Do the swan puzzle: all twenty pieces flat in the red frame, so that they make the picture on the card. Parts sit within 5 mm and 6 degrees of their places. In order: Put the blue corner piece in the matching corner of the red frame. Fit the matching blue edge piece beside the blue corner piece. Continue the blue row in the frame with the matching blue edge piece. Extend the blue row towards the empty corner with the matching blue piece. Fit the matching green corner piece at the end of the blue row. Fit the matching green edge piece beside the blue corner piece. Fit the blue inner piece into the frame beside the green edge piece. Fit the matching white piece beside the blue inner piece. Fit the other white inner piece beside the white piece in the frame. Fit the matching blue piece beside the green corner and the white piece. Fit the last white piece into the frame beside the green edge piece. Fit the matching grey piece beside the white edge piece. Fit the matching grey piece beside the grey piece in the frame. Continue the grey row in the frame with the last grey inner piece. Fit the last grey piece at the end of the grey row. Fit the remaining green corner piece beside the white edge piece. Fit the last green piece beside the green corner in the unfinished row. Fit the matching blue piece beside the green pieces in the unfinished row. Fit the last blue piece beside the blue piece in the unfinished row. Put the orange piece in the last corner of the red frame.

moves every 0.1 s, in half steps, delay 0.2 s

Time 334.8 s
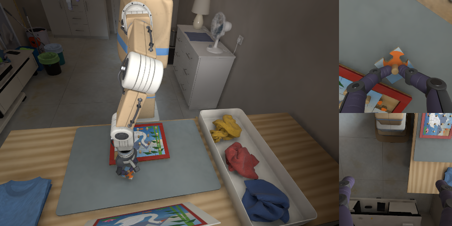C542 R405549467498600500519500402126t500426646i500574647e436489527 L472684349501600500431500427007t500511646i500488647e489559350

L491496522500462500500
L491496522500462500500
L490496520500462500500
L490496520500460500500
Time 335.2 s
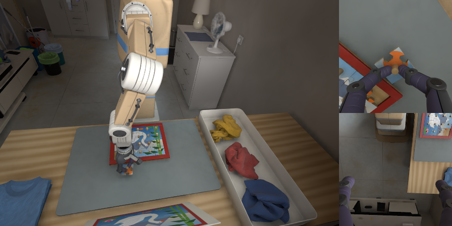C542 R405549467498600500519500402126t500426646i500574647e436489527 L470684353501600500455500411007t500511646i500488647e488560350

L488498522500460500500
L488498522500462500500
L491498522500462500500
L493496520500460500500
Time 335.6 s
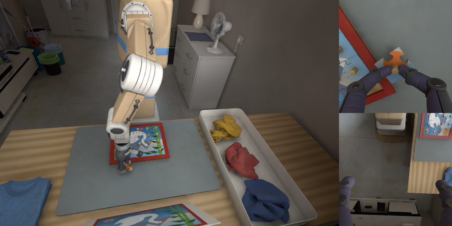C542 R405549467498600500519500402126t500426646i500574647e436489527 L468684358501600500482500402007t500511646i500488647e488562350

L491496522500462500500
L491496522500460500500
L491498522500460500500
L491498522500460500500
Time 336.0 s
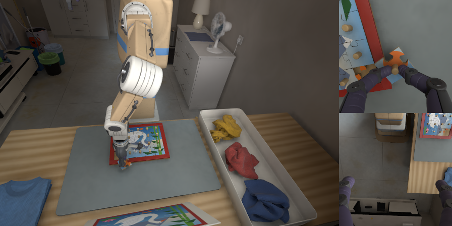C542 R405549467498600500519500402126t500426646i500574647e436489527 L465684362501600500510500401007t500511646i500488647e488563350

L491496522500462500500
L490496520500462500500
L490496520500462500500
L490498523500460500500
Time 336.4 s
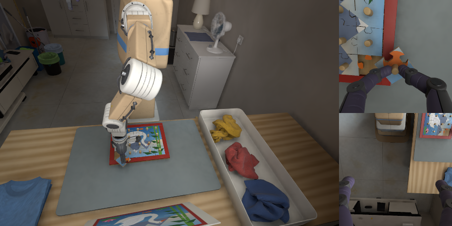C542 R405549467498600500519500402126t500426646i500574647e436489527 L463684366501600501538500408007t500511646i500488647e488565351

L491498522500462500500
L490496520500462500500
L490496520500462500500
L491496522500460500500
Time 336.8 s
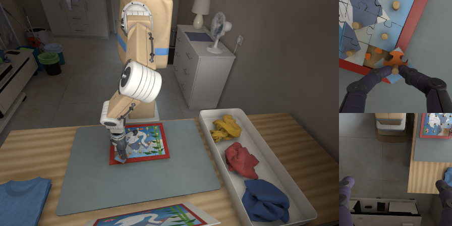C542 R405549467498600500519500402126t500426646i500574647e436489527 L460684370501600501563500422007t500511646i500488647e487567351

L493498520500460500500
L491498519500462500500e490512502
L490498520500466500500
L492496517499470499500
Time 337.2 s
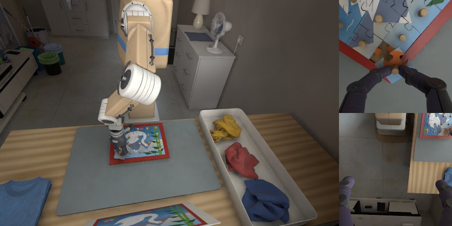C542 R405549467498600500519500402126t500426646i500574647e436489527 L458684374501600501582500443007t500511646i500488647e486570352

L496498513499478499500
L499500510500486500500
L500504506
L500508503
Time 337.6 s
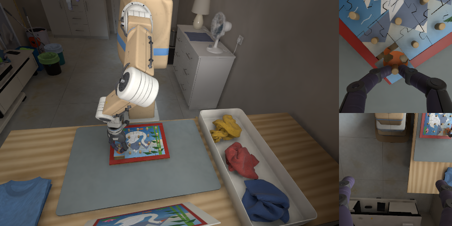C542 R405549467498600500519500402126t500426646i500574647e436489527 L456684377501600501592500460007t500511646i500488647e485572352

L501510501
L501510501
L503512503
L503512503499500501500
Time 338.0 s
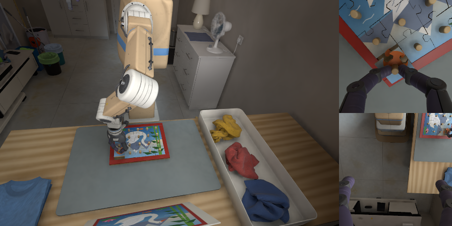C542 R405549467498600500519500402126t500426646i500574647e436489527 L456687377501600501592500462007t500511646i500488647e485574353

L500510503
L500508503
L500504503
L503502503
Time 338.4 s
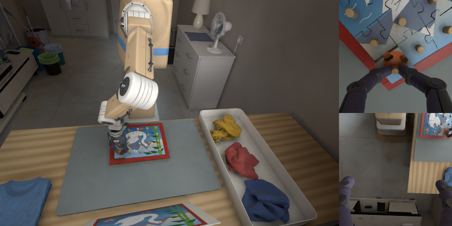C542 R405549467498600500519500402126t500426646i500574647e436489527 L456690377500600501593500462007t500511646i500488647e485576353

L501500501
hold
hold
hold
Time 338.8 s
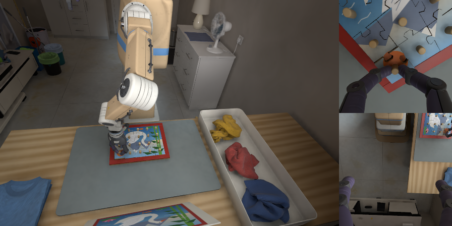C542 R405549467498600500519500402126t500426646i500574647e436489527 L456691377500600501592500462007t500511646i500488647e485577354

L499496501
hold
L499498501
L500498503
hold
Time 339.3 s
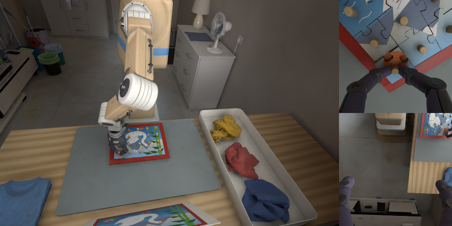C542 R405549467498600500519500402126t500426646i500574647e436489527 L455691377500600501592500462007t500511646i500488647e485577354

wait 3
L503500503
L502502504
L500502503500498500500
L500502503
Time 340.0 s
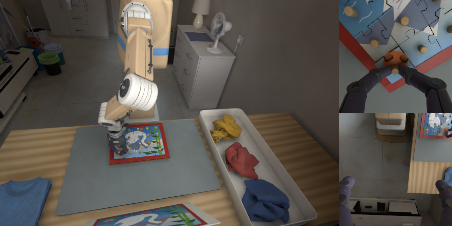C542 R405549467498600500519500402126t500426646i500574647e436489527 L455691377500600501592500462007t500511646i500488647e485578354

L501500501500500500500
hold
hold
hold
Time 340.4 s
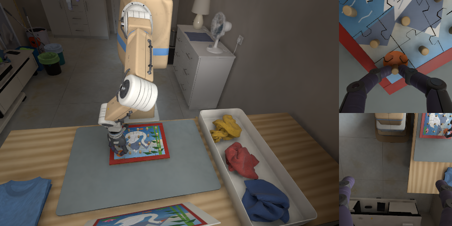C542 R405549467498600500519500402126t500426646i500574647e436489527 L455692377500600501593500462007t500511646i500488647e485578354

L500498503
L500500503
L501502501
hold
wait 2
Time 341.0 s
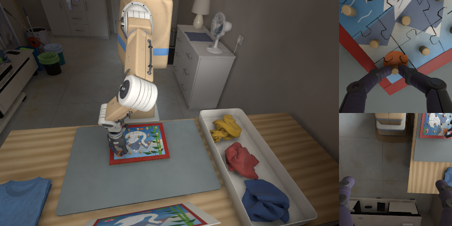C542 R405549467498600500519500402126t500426646i500574647e436489527 L455693377500600501593500462007t500511646i500488647e485579354

hold
Lt500496498i500507497
Lt500501500i500501500
Lt500502500i500498500
Lt500504500i500496500
Lt500510500i500490500
hold
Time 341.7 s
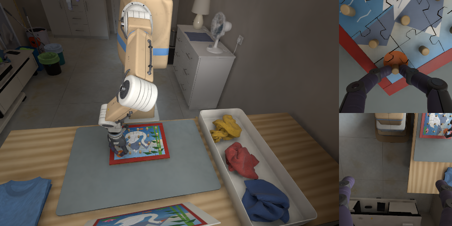C542 R405549467498600500519500402126t500426646i500574647e436489527 L455693377500600501593500462011t500514646i500486647e485579354

Li500494500
hold
hold
hold
